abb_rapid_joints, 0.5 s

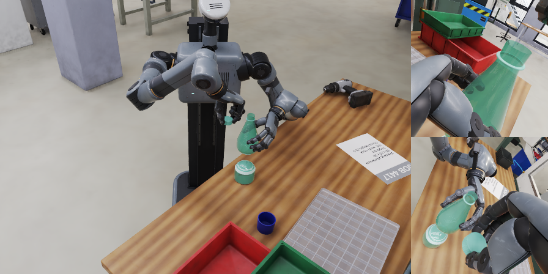R joints 85 30 -33 80 109 -102 -40, 522 42 361, 1 -1 -100, -43 90 -1, 23, tips 17 26 123, 25 67 125, 6 64 124, -14 43 56. L joints -9 33 16 134 -109 66 -135, 438 137 217, 12 -85 -52, -99 -14 0, 66, tips 18 -5 125, 27 -83 125, 6 -91 125, -16 -88 121. Torso joints 605. Camera 1472 -78 1009, -79 4 -61, 4 100 1
T_ROB_R: MoveAbsJ [85.1,29.8,-32.9,80.4,109.5,-102.4,-39.5], vmax, fine, tool0;
T_ROB_R: g_MoveTo 23.4;
T_ROB_R: Set_thumb [16.5,25.6,123.2];
T_ROB_R: Set_index [25.4,67.3,124.6];
T_ROB_R: Set_middle [5.6,63.6,124.4];
T_ROB_R: Set_ring [-13.6,43.2,56.5];
T_ROB_L: MoveAbsJ [-8.7,32.6,16.4,134.2,-108.5,66.2,-134.9], vmax, fine, tool0;
T_ROB_L: g_MoveTo 65.6;
T_ROB_L: Set_thumb [18.0,-4.7,124.6];
T_ROB_L: Set_index [26.8,-82.5,124.9];
T_ROB_L: Set_middle [5.6,-91.1,124.5];
T_ROB_L: Set_ring [-16.3,-88.0,121.0];
Set_torso [604.7];

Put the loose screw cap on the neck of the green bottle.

T_ROB_R: MoveAbsJ [86.5,21.1,-34.7,86.4,110.4,-99.3,-35.6], vmax, fine, tool0;
T_ROB_R: g_MoveTo 8.4;
T_ROB_R: Set_thumb [20.6,51.5,114.2];
T_ROB_R: Set_index [24.4,51.4,119.6];
T_ROB_R: Set_middle [5.6,51.7,119.4];
T_ROB_R: Set_ring [-13.5,42.8,56.4];
T_ROB_L: MoveAbsJ [-8.9,32.5,16.1,134.1,-108.8,66.2,-135.0], vmax, fine, tool0;
T_ROB_L: g_MoveTo 50.7;
T_ROB_L: Set_thumb [18.7,-44.5,118.0];
T_ROB_L: Set_index [24.9,-58.2,121.0];
T_ROB_L: Set_middle [5.6,-79.1,123.5];
T_ROB_L: Set_ring [-16.4,-82.3,120.9];
